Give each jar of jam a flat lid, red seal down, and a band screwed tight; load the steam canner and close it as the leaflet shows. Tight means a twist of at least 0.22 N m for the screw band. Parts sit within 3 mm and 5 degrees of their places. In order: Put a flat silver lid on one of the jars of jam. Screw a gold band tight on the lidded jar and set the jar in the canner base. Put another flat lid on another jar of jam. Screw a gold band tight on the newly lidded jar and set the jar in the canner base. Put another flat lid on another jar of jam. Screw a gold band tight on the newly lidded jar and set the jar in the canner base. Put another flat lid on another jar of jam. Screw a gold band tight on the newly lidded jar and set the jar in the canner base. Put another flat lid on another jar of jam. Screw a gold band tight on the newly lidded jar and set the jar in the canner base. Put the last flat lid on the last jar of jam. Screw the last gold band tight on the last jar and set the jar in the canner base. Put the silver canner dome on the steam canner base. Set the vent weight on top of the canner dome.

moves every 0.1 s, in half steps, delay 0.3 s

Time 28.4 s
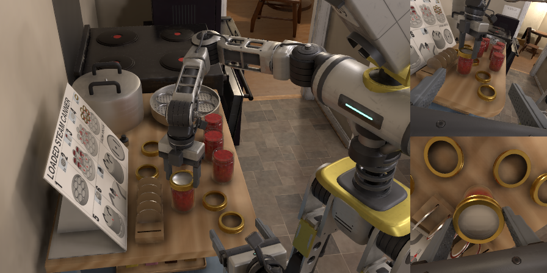C536 R491705474500600500592500460070e508639543 L522683413469517594595500531094e608660347

R500508500500584500500
R503508499500594500500
R503508499500596500500
R503508499501594498500
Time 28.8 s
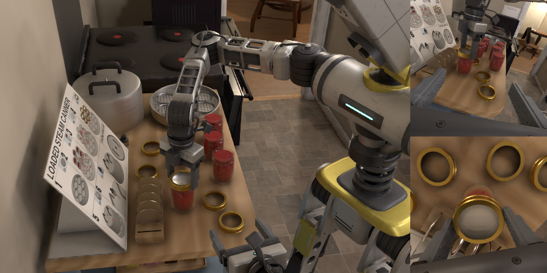C536 R491705474500600500570500428070e508639543 L522683413469517594595500531094e608660347

R503506499501594498500
R503506499500594500500
R500506500500596500500
R500506500501596498500
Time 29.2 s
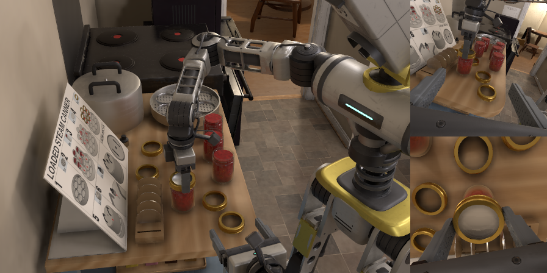C536 R491705474500600500508500400070e508640543 L522683413469517594595500531094e608660347

R500506500500594500500
R500506500500594500500
R500506500500596500500
R500506500500596500500
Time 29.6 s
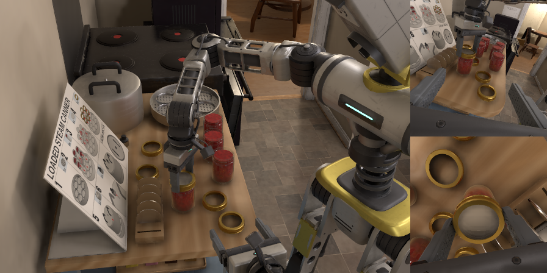C536 R491705474500600500442500419070e509641543 L522683413469517594595500531094e608660347

R500506500500594500500
R500506500500594500500
R500506500500594500500
R500506500500596500500
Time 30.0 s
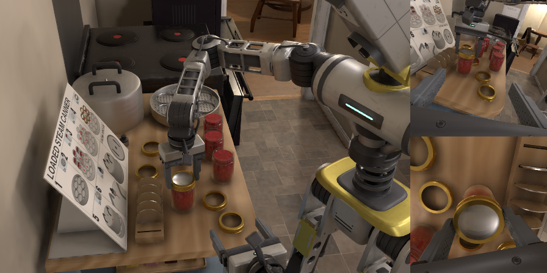C536 R491705474500600500403500475070e509642543 L522683413469517594595500531094e608660347

R500506500500596500500
R500506500500594500500
R500506500500594500500
R500506500500594500500
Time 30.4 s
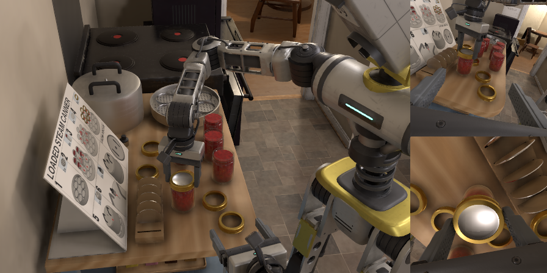C536 R491705474500600500410500543070e509644543 L522683413469517594595500531094e608660347

R500506500500596500500
R500506500500596500500
R500506500500594500500
R500506500500594500500
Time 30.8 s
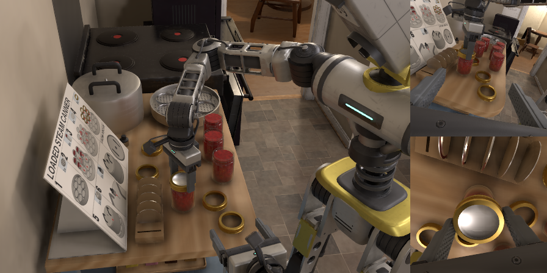C536 R491705474500600500457500590070e509645543 L522683413469517594595500531094e608660347

R500506500500596500500
R500508500500596500500
R500506500500594500500
R500506500500594500500
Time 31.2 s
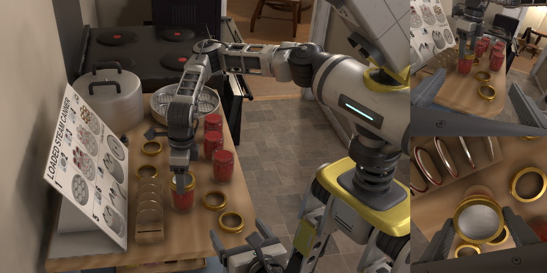C536 R491706474500600500525500597070e509646543 L522683413469517594595500531094e608660347

R500506500500594500500
R500506500500586500500
R500506500500576500500
R500506500500556500500
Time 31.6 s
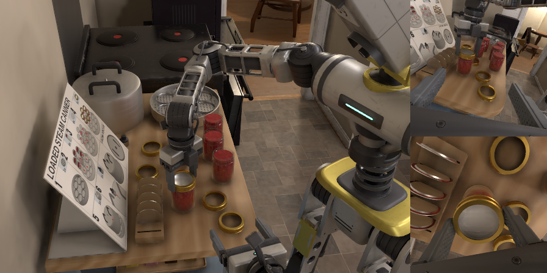C536 R491706474500600500581500558070e510647543 L522683413469517594595500531094e608660347

R500506500500534500500
R500506500500516500500
hold
hold
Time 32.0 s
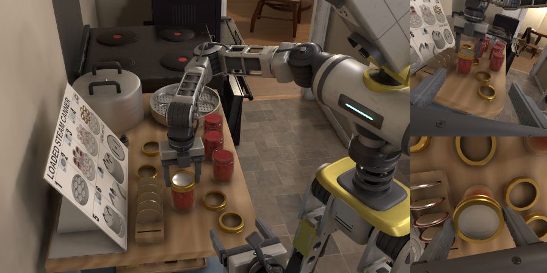C536 R491706474500600500599500513070e510648544 L522683413469517594595500531094e608660347

R500490500
R500470500500496500500
R498434499500476500500
R500406500500452500500
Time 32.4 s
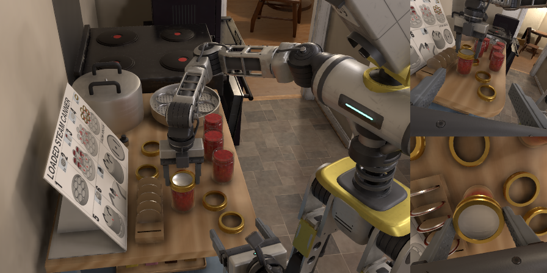C536 R491706474500600500600500509070e510648544 L522683413469517594595500531094e608661347

R500388500500422500500
R500390500499398502500
R498408499499388502500
R498430499500386500500e492476490
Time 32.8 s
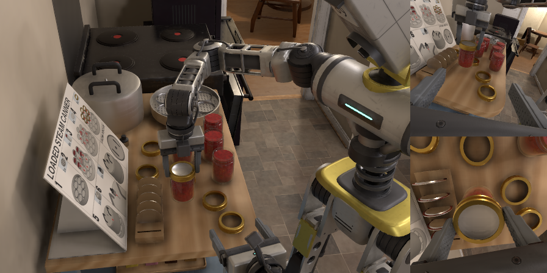C536 R491691474501600500594499533070e509643543 L522683413469517594595500531094e608660347

R500450500500386500500e494480491
R500466500500386500500e495488492
R500478500500386500500e498496499
R499484497498386499500
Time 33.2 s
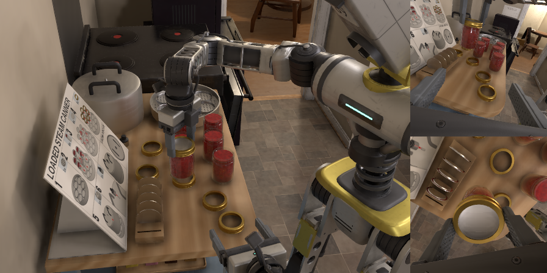C536 R491673474500600500540500592070e507638541 L522683413469517594595500531094e608660347

R501492498500386500500
R500496500500388500500 L498500503
R500496500500388500500 L489500519
R500498500498386499500 L478500540
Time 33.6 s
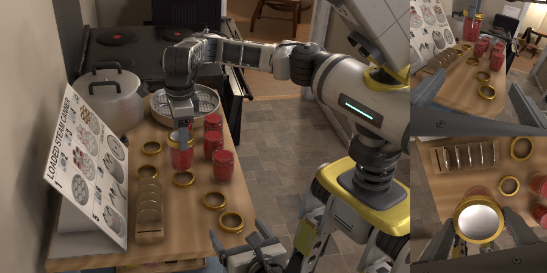C536 R491669474501600500459500591070e506637540 L522683413469518594595500531094e608660347

R500498500498386499500e501486503 L461500572
R500498500500386500500 L445500598
R500496500499386502500 L437498614e417506552
R502498501500386500500 L434500619500500500500e412502563
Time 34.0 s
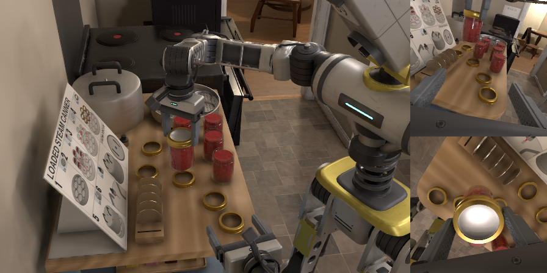C536 R491669474501600500405501530070e507637540 L518683419470517594595500531094e602662350

R502496501500386500500 L434500619
R500496500500386500500e501496503 L439500615500500500500
R500496500500386500500 L449500602
R500498500500386500500 L457498589
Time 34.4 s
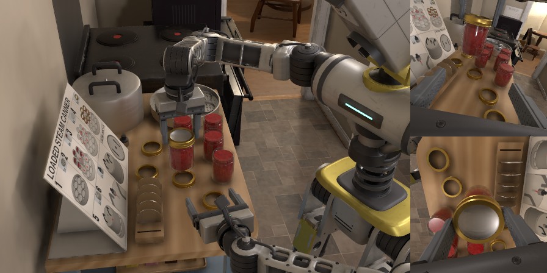C536 R491669474500600500414500450070e507637541 L505683443470517594595500530094e584663364

R501498498501386498500 L466498578
R501498498501388498500 L473500570
R500496500500400500500 L479500557
R500496500500416500500 L486500543
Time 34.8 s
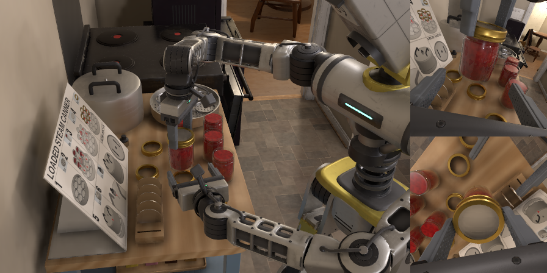C536 R491669474500600500480500402070e507636540 L495683464471517594595500530094e573663380

R500496500500440500500 L490500527
R500498500500462500500 L495500516
R500498500500482500500 L498500508
hold
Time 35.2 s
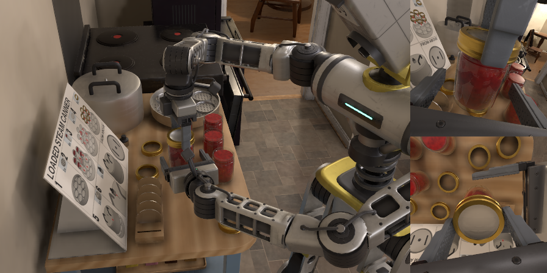C536 R491669474500600501547500412070e506637540 L491683476470517594595500530094e569663388

hold
hold
L500500500500500500468
hold
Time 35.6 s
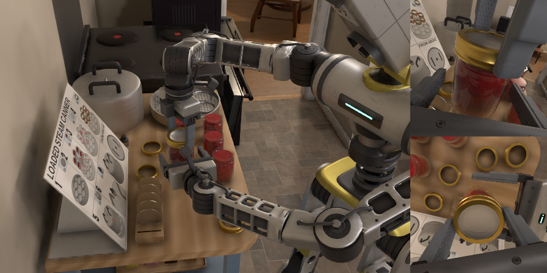C536 R491669474500600501557500418070e506637540 L490683477470517594595500530094e568663389

hold
hold
hold
hold
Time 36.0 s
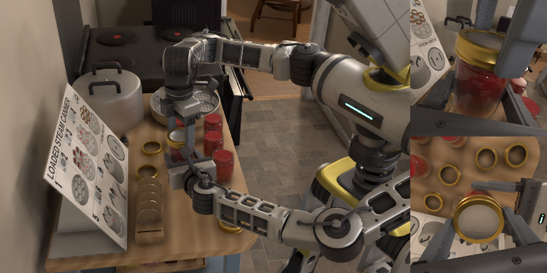C536 R491669474500600501557500418070e506637540 L490683477470517594595500530065e568663389

hold
L502500501500500500497
R500498500499512502500
R500498500499534502500
R500498500499562502500e501492503
R500498500500588500500
R501496498500604500500
R501496498499610502500
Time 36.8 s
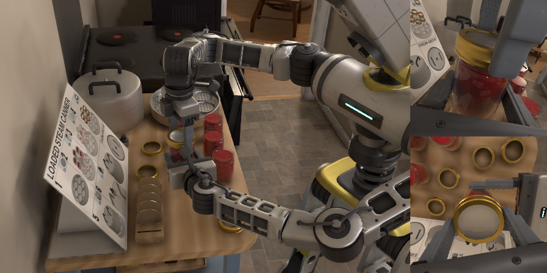C536 R491669474500600501535501406070e506637540 L490683477470517594595500530065e568663389

R501498498499610502500
R500498500499610502500
R498498499497610501500
R498498499497610501500
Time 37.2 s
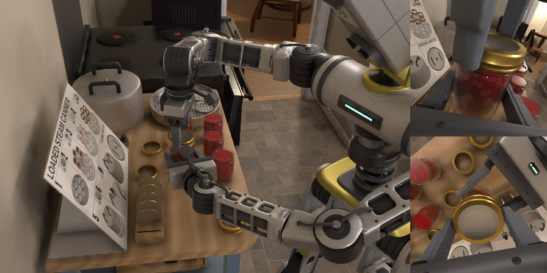C536 R491669474500600501459501409069e506636540 L490683477470517594595500530065e568663389

R501498498499612502500e500494500
R501498498499612502500 L502498501
R498498499499610502500
R498498499499610502500
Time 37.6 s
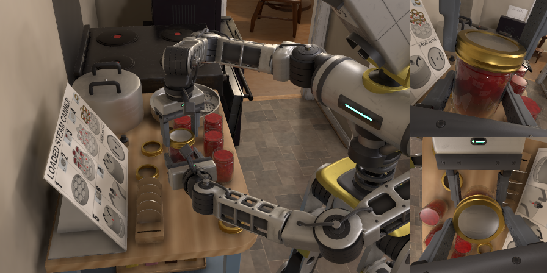C536 R491670474501600501406501467069e506636540 L490683477470518594595500530065e568663389

R498498499500612500500
R496498502502616501500 L498498499502496501506
R496498502502608501500
R499498502499594502500e502494504
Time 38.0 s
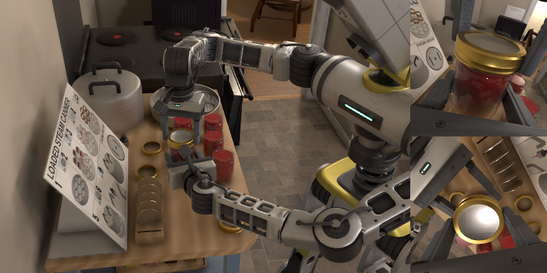C536 R491670473501600500410500545070e506636540 L490683477472518594596499529065e568663390

R498500503502574501500
R499500502502552501500
R498500499502530501500
hold
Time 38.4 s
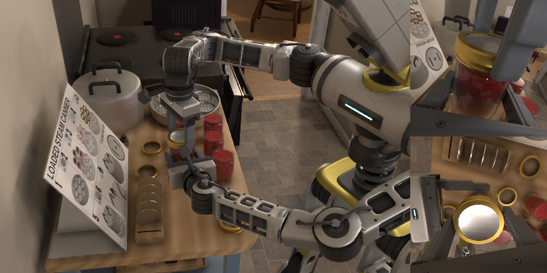C536 R491669474500600500457500590070e507636541 L490682478471517594596499529065e568663390

R499498502500506500500 L498500499499498502500
hold
hold
L501498498500498500529
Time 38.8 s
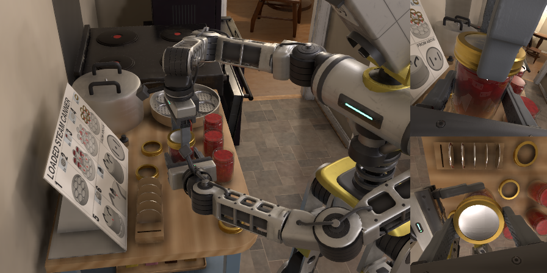C536 R491670473500600500468500595070e507636541 L490683478471517594596499529065e568663390

hold
hold
hold
L503502488
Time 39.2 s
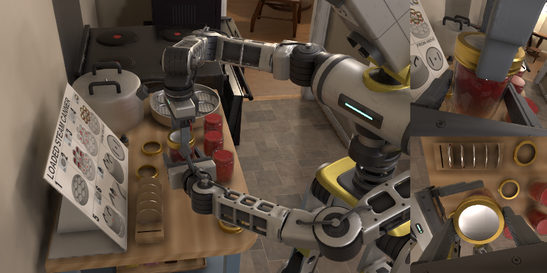C536 R491670474500600500470500595070e507636541 L490682477471517594596499529094e568663390

L509502470
L523500444
L544500417
R501496510 L568500408e563500398
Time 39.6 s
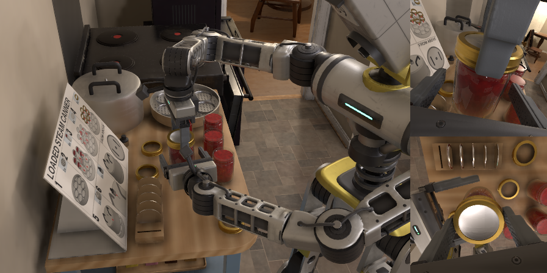C536 R491670474500600500469500595070e507636541 L491683475471517594595499530094e569663387

R501496529 L592500418501498503500e579498394
R500496561 L601500438e585498407
R500494596500502500500 L594502457500500500500e575500431
R498494618500504500500 L573502472
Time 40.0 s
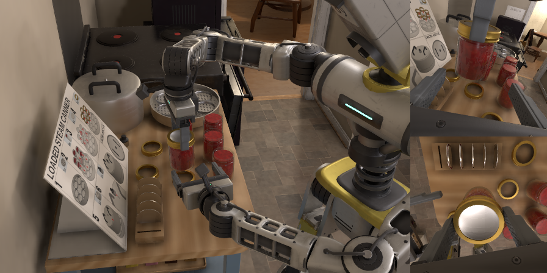C536 R491670476500600500469500595070e508636543 L504683457469517594595500531094e582663367

R498494630500504500500 L553500483500500500500
R498494633500506500500 L535500489
R498494633502506501500 L521502492
R498494630502506501500 L512500496
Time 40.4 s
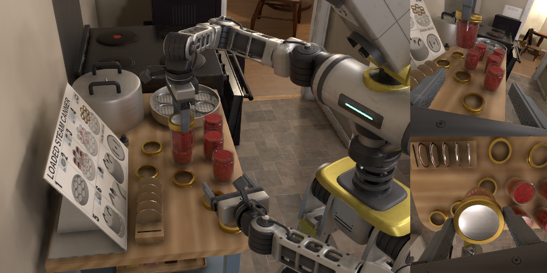C536 R490669500500600500471500596070e523632561 L520683449468517593595501532094e595663355

R498496630500506500500e589484543
R498496630500508500500e581492533
R498496630500508500500
R496496629500506500500
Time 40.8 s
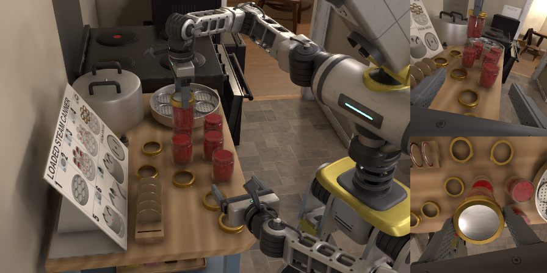C536 R490669528500600500476500597070e544627574 L523683448468517593595501532094e597663353

R496498629502506501500
R496496629502506501500
R498496630500506500500e523502505
R498494630500506500500
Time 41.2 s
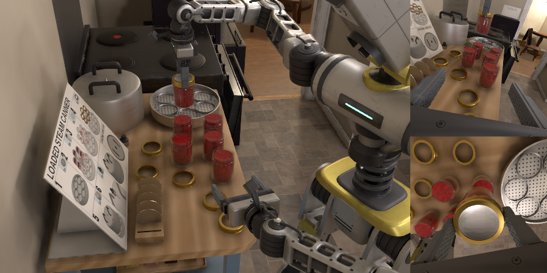C536 R490669555499600499481501598070e558625578 L523683448468517593595501532094e597663354

R496496629502508501500
R496494629502506501500
R496494629502506501500
R496496617
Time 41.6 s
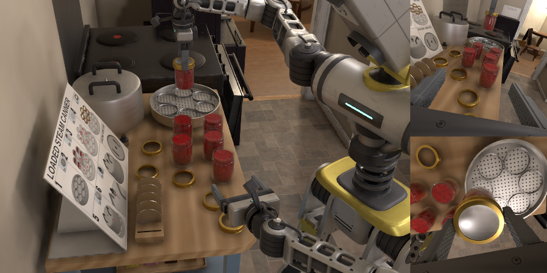C536 R489668584499600499486501599070e561625579 L523683448468517593595501532094e597663354

R495502596500502500500e453508488
R497508571
R497510547
R497506531 L501500498
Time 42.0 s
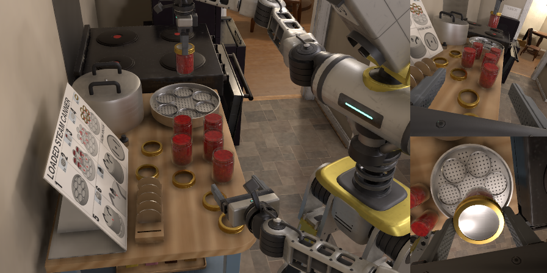C536 R489668609499600499489501599070e554625577 L523683448468517593595501532094e597663354

R498504518
R498502508
R499498502
hold
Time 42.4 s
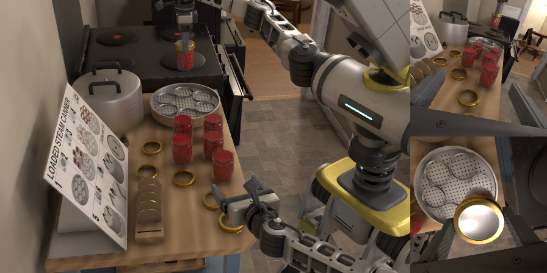C536 R489671617499600499489501599070e548626575 L523683448468517593595501532094e597663353

hold
hold
R500498500
R498500499
R491510499
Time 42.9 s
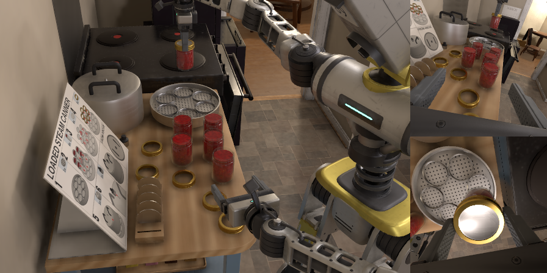C536 R489671617499600499489501599070e547626575 L523683448468517593595501532094e597663353

R485526498
R488544497
R494558499
R500564500
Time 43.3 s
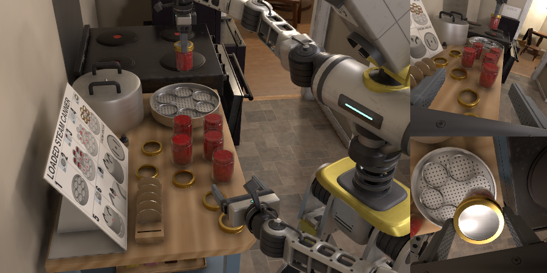C536 R487674617499600499489501599070e545627575 L523683448468517593595501532094e597663353

R500564500
R501556498
R503546499
R503532499
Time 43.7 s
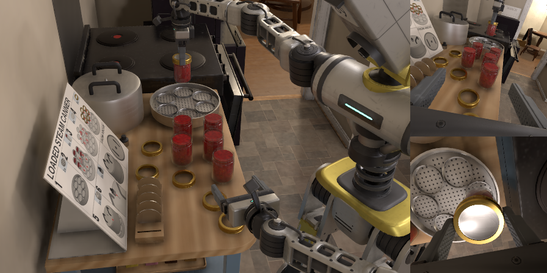C536 R486688617499600499489501599070e545630575 L523683448468517593595501532094e597663353

R500520500
R500512500
R500508500
R501502498
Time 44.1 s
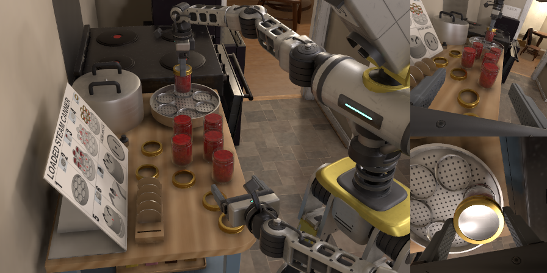C536 R486696617499600499489501599070e544631574 L523683448468517593595501532094e597663353

hold
hold
hold
R502502501
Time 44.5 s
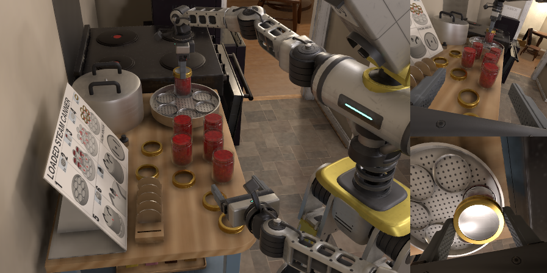C536 R486698617499600499489501599070e544632574 L523683448468517593595501532094e597663353

R503506499
hold
R501504498500500500514
R500504500500500500513
hold
